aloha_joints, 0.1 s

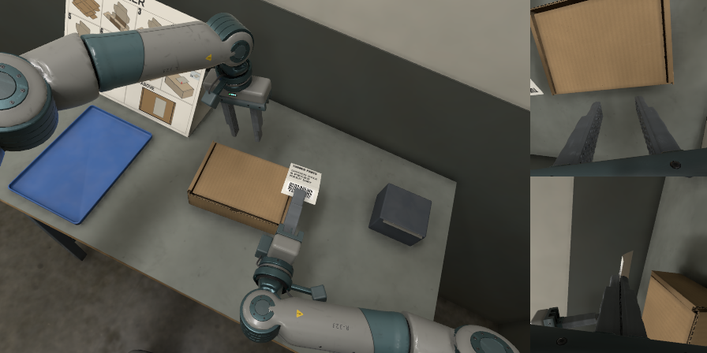R joints 69 50 -102 140 -22 -99 8, 614 -249 170, 98 -12 -14, -14 1 -99, 0. L joints 99 -5 -110 44 -61 73 37, 759 -102 149, 3 -21 -98, 12 97 -21, 48. Torso joints 666. Camera 266 -156 806, 51 -2 -86, 20 -97 14
[1.726, -0.081, -1.911, 0.768, -1.071, 1.268, 0.648, 0.38, 1.196, 0.878, -1.777, 2.442, -0.381, -1.728, 0.141, 0.00, 0.666]

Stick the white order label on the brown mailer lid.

[1.727, -0.081, -1.911, 0.769, -1.071, 1.268, 0.648, 0.38, 1.185, 0.749, -1.758, 2.425, -0.359, -1.819, 0.112, 0.00, 0.665]
